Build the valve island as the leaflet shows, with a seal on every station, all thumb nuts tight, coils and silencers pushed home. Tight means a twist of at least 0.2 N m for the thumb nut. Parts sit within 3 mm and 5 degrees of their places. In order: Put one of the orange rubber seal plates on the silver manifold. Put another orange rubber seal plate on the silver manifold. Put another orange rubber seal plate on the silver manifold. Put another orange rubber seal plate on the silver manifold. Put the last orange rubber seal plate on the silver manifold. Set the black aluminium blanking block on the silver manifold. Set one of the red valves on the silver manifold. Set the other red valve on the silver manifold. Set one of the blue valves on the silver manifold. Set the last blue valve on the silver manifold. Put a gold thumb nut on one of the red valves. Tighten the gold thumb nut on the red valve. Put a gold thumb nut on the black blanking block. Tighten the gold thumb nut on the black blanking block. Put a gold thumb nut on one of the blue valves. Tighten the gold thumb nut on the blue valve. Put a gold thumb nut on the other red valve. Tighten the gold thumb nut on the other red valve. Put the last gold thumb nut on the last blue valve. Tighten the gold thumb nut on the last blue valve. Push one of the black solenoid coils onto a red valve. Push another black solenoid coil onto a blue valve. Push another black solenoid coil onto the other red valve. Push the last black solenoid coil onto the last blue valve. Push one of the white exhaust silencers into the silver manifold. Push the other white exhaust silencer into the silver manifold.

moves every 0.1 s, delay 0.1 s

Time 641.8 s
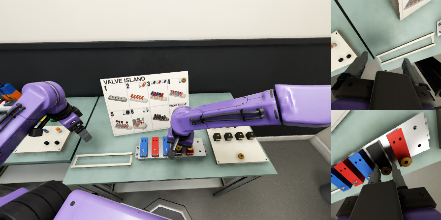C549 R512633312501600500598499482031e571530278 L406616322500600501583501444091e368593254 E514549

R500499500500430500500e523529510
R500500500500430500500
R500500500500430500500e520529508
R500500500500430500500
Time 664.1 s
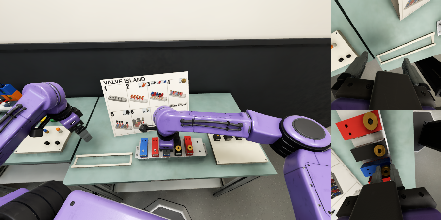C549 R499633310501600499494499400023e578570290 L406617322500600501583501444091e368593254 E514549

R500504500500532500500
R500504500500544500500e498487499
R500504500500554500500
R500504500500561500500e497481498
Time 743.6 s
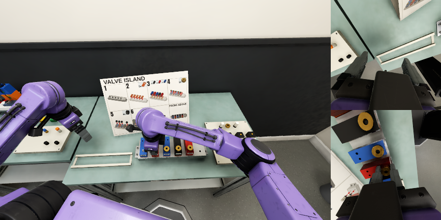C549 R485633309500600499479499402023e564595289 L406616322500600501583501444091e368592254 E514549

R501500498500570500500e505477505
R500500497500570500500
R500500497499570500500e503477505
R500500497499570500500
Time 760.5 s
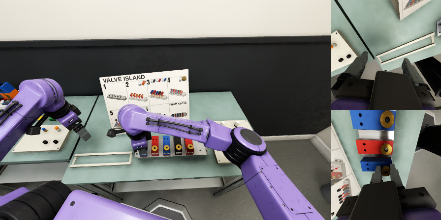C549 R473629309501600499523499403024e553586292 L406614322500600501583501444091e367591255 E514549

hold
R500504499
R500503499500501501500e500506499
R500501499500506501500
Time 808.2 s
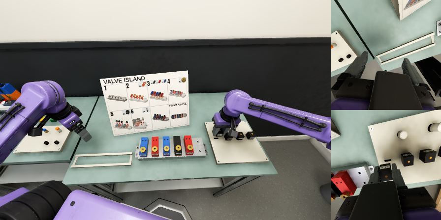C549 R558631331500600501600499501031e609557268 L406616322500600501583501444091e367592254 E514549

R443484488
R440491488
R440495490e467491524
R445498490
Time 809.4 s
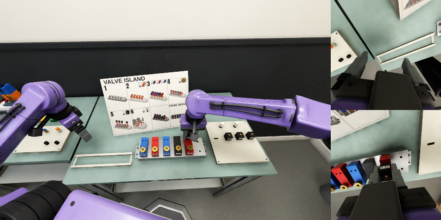C549 R524628325501600501600499500031e592551280 L406616322500600501583501444091e368592254 E514549

R500500500
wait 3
R500501500e501504501
R500502499
R500504499
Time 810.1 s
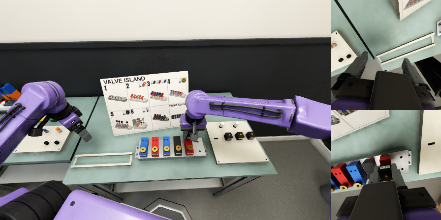C549 R524628325501600501600499500031e592552281 L406616322500600501583501444091e368592254 E514549

R500505500
R500506500
R500506500
R500505500
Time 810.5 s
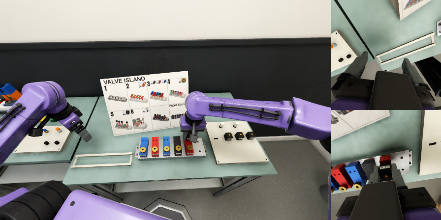C549 R524630325501600501600499500031e592553281 L406616322500600501583501444091e368592254 E514549

R500504500
hold
hold
hold
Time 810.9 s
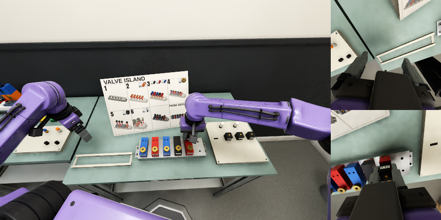C549 R524631326501600501600499500031e592553281 L406616322500600501583501444091e368592254 E514549

R500503500
R500504499
R500506499
R500507500
R500507500
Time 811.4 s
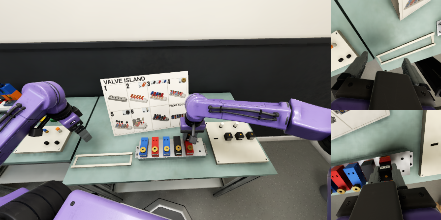C549 R524632326501600501600499500031e592554281 L406616322500600501583501444091e368592254 E514549

R500508500
R500509500
R500510500
hold
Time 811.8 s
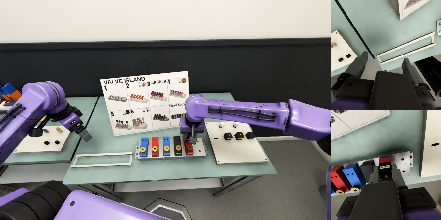C549 R524633326501600501600499500031e592554282 L406616322500600501583501444091e368592255 E514549

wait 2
R500507500
R500509500
R500510500
hold
R500511500
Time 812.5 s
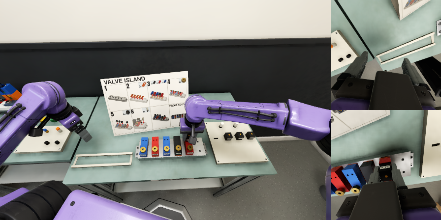C549 R524633326501600501600499500031e591554282 L406616323500600501583501444091e368593255 E514549

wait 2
R500508500
R500505500e501505500
R500502500
R500500500
R500498500
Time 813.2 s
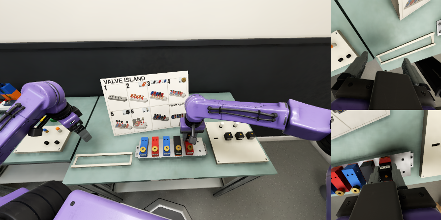C549 R524632326501600501600499500031e592554282 L406616322500600501583501444091e368592255 E514549

hold
R500497500
hold
hold
R500497500500500500515
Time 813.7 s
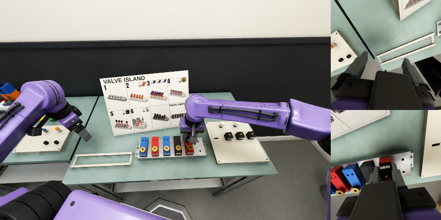C549 R524632325501600501600499500031e592554281 L406616322500600501583501444091e367592254 E514549

R500497500500500500508
hold
hold
hold
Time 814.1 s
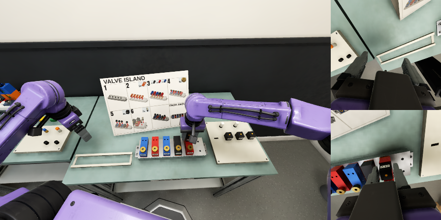C549 R524631326501600501600499500039e592553281 L406616322500600501583501444091e368592254 E514549

hold
hold
R500494499
R500488499
R500480500
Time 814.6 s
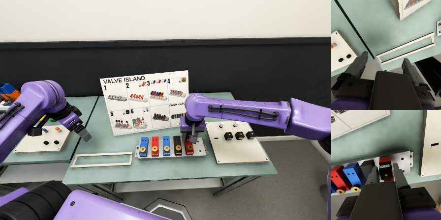C549 R524630325501600501600499500039e592552281 L406616322500600501583501444091e368592254 E514549

R502477500e503490495
R508480501
R518487502500500500505
R536493504
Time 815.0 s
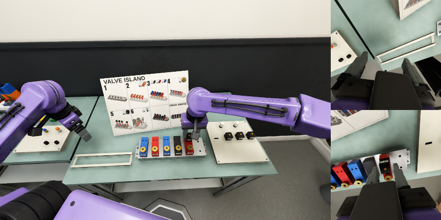C549 R526624326501600501600499500041e594550279 L406616322500600501583501444091e368592254 E514549

R554497507500499500500e534506478
R568499509
R574501510e540513470
R575504511
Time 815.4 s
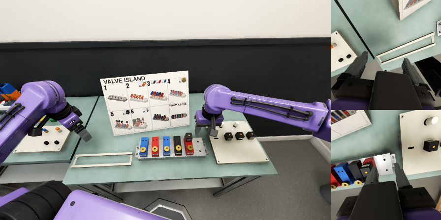C549 R545623328500600501600500501044e605552271 L406616322500600501583501444091e368592254 E514549

R572509511
R568514511500500499503e525517476
R561518509
R549523507500500499495
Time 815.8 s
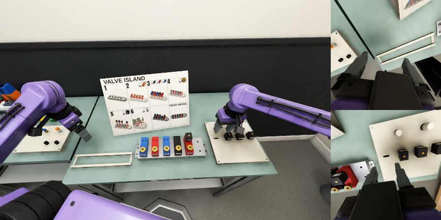C549 R567627332500600501600500501047e614557263 L406616322500600501583501444091e368592254 E514549

R536526505
R522530503
R513530502e504516500
R506528501
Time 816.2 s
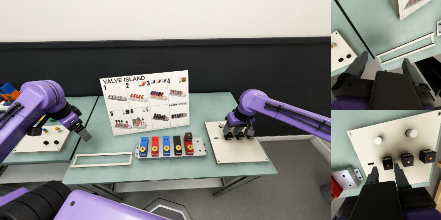C549 R577636333501600501600499501042e616561261 L406616322500600501583501444091e368592254 E514549

R502524500
R500520500
R500515499
R500510500
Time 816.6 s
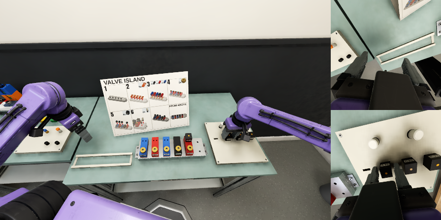C549 R577644333501600501600499501042e616566262 L406617322500600501583501444091e368593254 E514549

R500506500
hold
hold
hold
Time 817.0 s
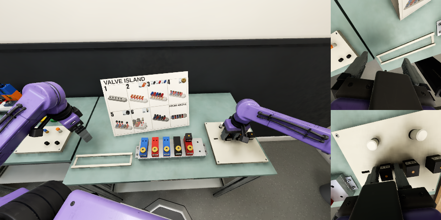C549 R577645333501600501600499501042e616566262 L406617322500600501583501444091e368593254 E514549

hold
R500500500500500500460
R500500500500500500460
R500500500500500500466
hold
